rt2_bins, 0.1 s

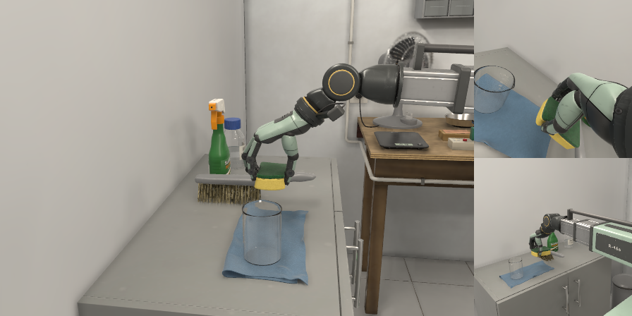R 733 -7 110, 14 0 -99, 99 5 14, 48, tips 16 12 125, 21 74 125, 4 75 125, -13 71 122. Camera 638 828 412, 18 -94 -30, -98 -18 -3

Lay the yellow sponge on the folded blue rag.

0 127 133 115 128 128 129 168 128 128 128 128 128 128 128 128 128 128 128 128
